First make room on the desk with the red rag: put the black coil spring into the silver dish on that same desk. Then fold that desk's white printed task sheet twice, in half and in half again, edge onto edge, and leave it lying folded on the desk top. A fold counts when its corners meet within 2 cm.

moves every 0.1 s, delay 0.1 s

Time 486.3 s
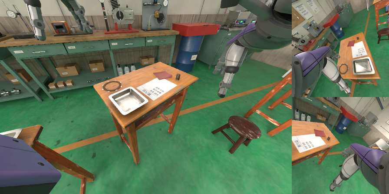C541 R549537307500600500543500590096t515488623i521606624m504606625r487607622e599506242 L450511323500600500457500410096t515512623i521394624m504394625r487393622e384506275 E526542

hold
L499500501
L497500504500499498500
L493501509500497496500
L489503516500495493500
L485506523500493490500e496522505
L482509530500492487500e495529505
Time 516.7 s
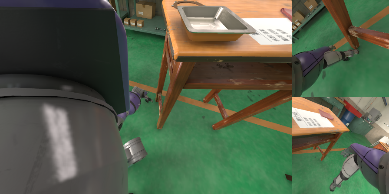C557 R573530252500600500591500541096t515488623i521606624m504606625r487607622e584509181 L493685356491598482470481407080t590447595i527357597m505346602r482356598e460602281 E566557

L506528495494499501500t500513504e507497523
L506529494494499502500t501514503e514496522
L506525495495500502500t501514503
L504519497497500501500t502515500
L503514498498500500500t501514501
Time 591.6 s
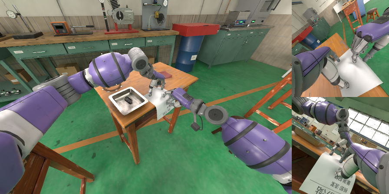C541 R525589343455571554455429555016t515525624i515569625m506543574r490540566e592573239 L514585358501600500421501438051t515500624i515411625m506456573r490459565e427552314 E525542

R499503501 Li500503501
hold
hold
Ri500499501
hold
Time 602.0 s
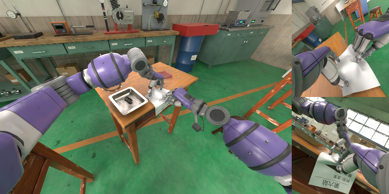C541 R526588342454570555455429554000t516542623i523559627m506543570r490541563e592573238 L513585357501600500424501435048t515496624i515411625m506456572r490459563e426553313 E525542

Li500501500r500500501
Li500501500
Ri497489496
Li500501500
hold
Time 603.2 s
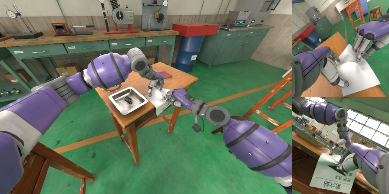C541 R526588342454570554455429554000t515543625i517559626m506544574r490541566e592574238 L513585357501600501424501435047t515496624i515412625m506456573r490459565e426553313 E525542

Rt501507497i501490497m500500499r500500499
Ri501489497m500500498r500500498 Li500502500
R500502501m500500497
hold
Rr500500499
Rm500500499
L500501500
L500493500
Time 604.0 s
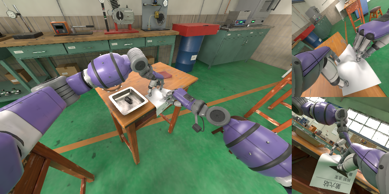C541 R526588341454570554455429554000t515545624i516559626m506544571r490541563e593573238 L513585357501600501424501435046t515496624i515413625m506456573r490459565e426553313 E525542

L498481500
L490470501t500498500i500501500
L479468503t500503500i500495500m500500502r500500501
L466474505t500509500i500490500e475483494
L473486503m500500501
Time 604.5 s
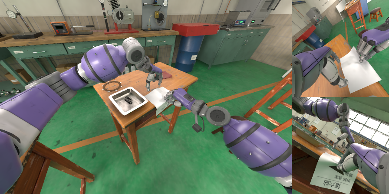C541 R526588341454570554455429554000t515545624i516558626m506544571r490541563e593573237 L508575357501600501424501435044t515494624i515413625m506456573r490459565e423549313 E525542

hold
hold
R500500500500500500500
L500500500
hold
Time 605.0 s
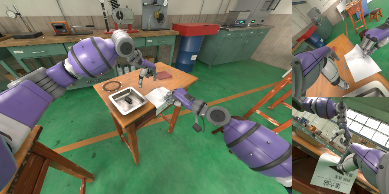C541 R526588341454570554455429554000t515544624i516558626m506544571r490541563e593573237 L501571358501600501424501435057t515502624i515404625m506456574r490459566e418546312 E525542

hold
R500501501
L499500501
L478493503
L449484507500501500500
L437480508
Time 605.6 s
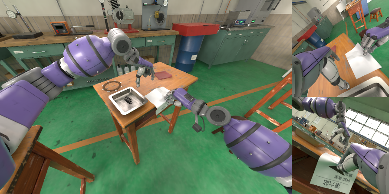C541 R526588341454570554455429554000t515544624i516558626m506544571r490541563e592573237 L495569359501600501424501435057t515502624i515404625m506456574r490459566e416545311 E525542

L446483506
L459488505
L468492504
L481495502
R500501500
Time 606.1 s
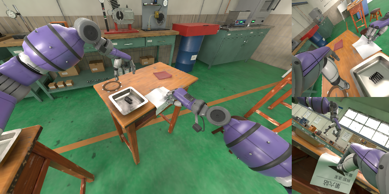C541 R526588341454570554455429554000t515544624i516558626m506544571r490541563e593573237 L472562362501600501423501436057t515502624i515404625m506456574r490459566e400540301 E525542

L499500500
hold
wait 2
R500500499
R501499499
R501499499
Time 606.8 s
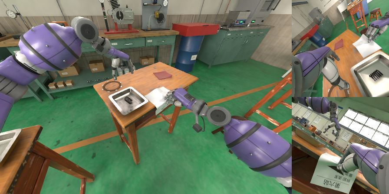C541 R526588341454570554455429554000t515544624i516558626m506544571r490541563e593573237 L471562362501600501423501436057t515502624i515404625m506456574r490459566e399539301 E525542

R501498499
R501498498
R501498499
R501498499t501508497i501490496m500500499r500500499
Rt501509497i502489496
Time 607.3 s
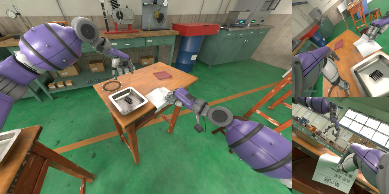C541 R527587341454570554455429554000t515544624i516558626m506544571r490541563e594572237 L471562362501600501423501436057t515502624i515404625m506456574r490459566e399539301 E525542

Rt501510496i502487495m500500499r500500499
Rt502511496m500500499r500500499
Rt502512496i503485495
Rt502513495i503484494m500500499
R502496497t502514494i503483493m500500498r500501499
R506490493t502515494i503482493
R506480493499500499500t502517493i503481492r500500499
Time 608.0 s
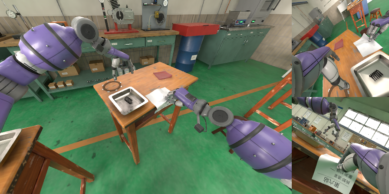C541 R527586340454570554455429554000t515545624i517557626m506544569r490541561e594572236 L471562362501600501423501436057t515502624i515404625m506456574r490459566e399539301 E525542

R503472497497500498500i502480491r500500499
R498465502496500497500t501519492i501479491m500500499r500500499
R496462504495500496500t502520491i503478490e507465515
R493461508496500496500t503521491i504477490m500500499r500500499e501469519
R489465513496500497500t503522490i504475489m500500499
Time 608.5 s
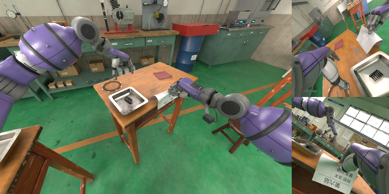C541 R528572339457575551452434558000t515545624i516558626m506544567r490542560e600558239 L471562362501600501423501436057t515502624i515404625m506456574r490459566e399539301 E525542

R485476520499500499500t502523489i503474488
R480489526503500502500i503473487m500500499r500501499
R478497530505500504500t502525488m500500499
R477500531505500504500t503526487i504471486m500500499
R477501531505500504500t504526486i506471485r500500499
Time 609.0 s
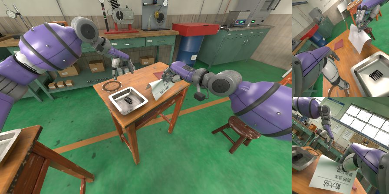C541 R520561350457575551452433557000t514545624i516558626m506544566r490542558e593553251 L471562362501600501423501436057t515502624i515404625m506456574r490459566e399539301 E525542

R476501532506501504500t504527486i506470485m500500499
R478503531506501505500t504528485i506469484r500500499
R478506531506500505500t505529484i507468483m500500499
R485517522504500503500t505530483i507467482r500501499
R492530511502501502500t505531482i507466481m500501499
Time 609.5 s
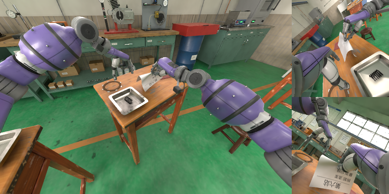C541 R508562366452566557458425551000t514545624i516557626m506544565r490542557e576559263 L471562362501600501423501436057t515502624i515404625m506456574r490459566e399539301 E525542

R503536499t505532482
R509536490501501500500m500500499r500500499
R513530484m500500499e508522482
R515523482e513516481
R513515484
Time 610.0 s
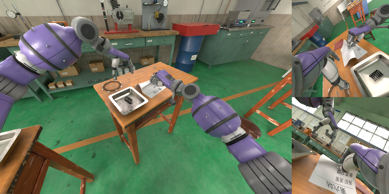C541 R509578365451564559459423550000t514545624i516557626m506545563r490543556e570573258 L471562362501600501423501436057t515502624i515404625m506456574r490459566e399539301 E525542

R511511487
R506506492
R503503497
hold
hold
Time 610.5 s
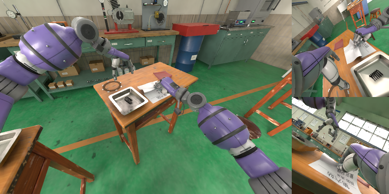C541 R513583360451564559459423550000t514545624i516557626m506545563r490543556e574577252 L471562362501600501423501436057t515502624i515404625m506456574r490459566e399540301 E525542

R500493500501499501500 L497500498
R500485501502499502500 L495500496
R500478502503500502500 L494499495
R500474503503500503500 L494499494
R500472504504500504500 L494500495500501500500
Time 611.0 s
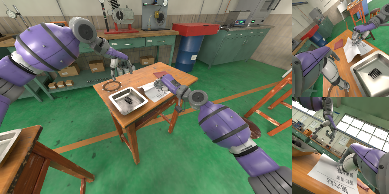C541 R513578360450562560460421547000t514545624i516557626m506545563r490543556e575576253 L469562360501600501423501436057t515502624i515404625m506456574r490459566e398539299 E525542

R498472505504500504500 L494501495
R496472508505500504500 L494500496
R494473510505500504500e491494511 L496499496
R493476512505500504500
R493479513504500504500 L499500500
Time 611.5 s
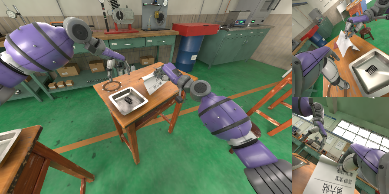C541 R512563364446553565466415541000t514545624i516557626m506545563r490543556e572573257 L467562358501600501423501437057t515502624i515404625m506456574r490459566e395538296 E525542

R493484511503500503500
R494488508503501502500
R497493504
hold
hold
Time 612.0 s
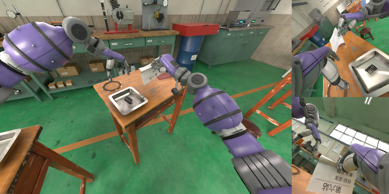C541 R509555369444547568470412536000t514545624i516557626m506545563r490543556e566572261 L466562358501600501423501436057t515502624i515404625m506456574r490459566e395538296 E525542

R500500500
R499500501
R495501504
R489502508
R484503511
R481504512e482494510
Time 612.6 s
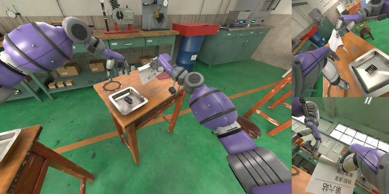C541 R506555371444547568470412536000t514545624i516557626m506545563r490543556e563572263 L466562358501600501423501436057t515502624i515404625m506456574r490459566e395538296 E525542

R480505512e482492510
R481507512e482493510
R488513507500500500500e486499505
R495518502e493504500
R504518495500500499500e506507494
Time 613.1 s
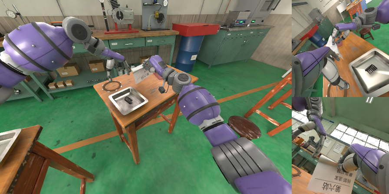C541 R497560376443547568470412536000t514545624i516557626m506545563r490543556e554569267 L466562358501600501423501436057t515502624i515404625m506456574r490459566e395538296 E525542

R509516489499500499500e515510490
R513512485498500498500e522509488
R514510484497500498500
R514511484496500497500
R513513484496500497500
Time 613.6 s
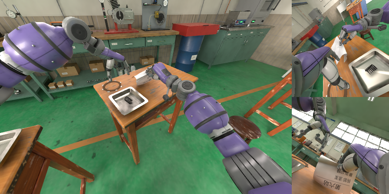C541 R503567370445551566468414539000t514545624i516557626m506545563r490543556e562573262 L466562358501600501423501436057t515502624i515404625m506456574r490459566e395538296 E525542

R512514485496499497500
R512515486496499497500
R511516488496500496500
R509517489496500496500
R508518490496499497500
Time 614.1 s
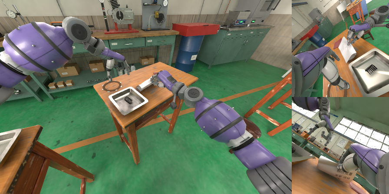C541 R509575363449559563462419545000t514545624i516557626m506545563r490543556e573572257 L466562358501600501423501436057t515502624i515404625m506456574r490459566e395538296 E525542

R507517491496499498500
R506514493497500498500
R505510495498500498500
R503506497
R501502499499500499500
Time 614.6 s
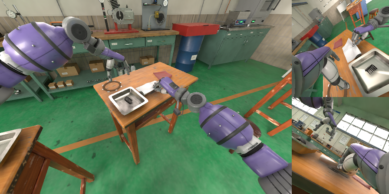C541 R512583359451564559459423549000t514545624i516557626m506545563r490543556e578573253 L466562358501600501423501436057t515502624i515404625m506456574r490459566e395538296 E525542

R500500500
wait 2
Rt505531483
Rt504520490i505476488m500500502r500499502
Rt502498498i501495496m500499503r500499505
Rt501482501i499509500m500499509r500496507
